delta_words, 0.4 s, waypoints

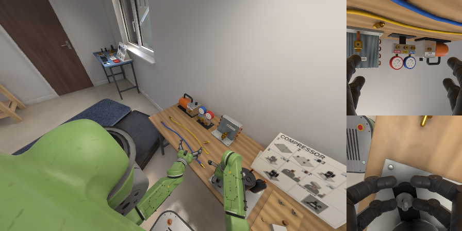R 277 791 255, -2 100 1, 54 0 84, 16, tips 18 -17 131, 18 16 130, -18 18 131, -18 -18 131. L 118 698 422, 44 31 84, -89 1 46, 126, tips 18 71 147, 18 -71 147, -18 -71 147, -18 71 146. Base. Camera 821, 0 69 72, 100 0 0

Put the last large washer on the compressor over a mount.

R open 85t500450517i500547518m500544517r500455517 L right 0 close 1t500500500i500500500r500500500 B500500500
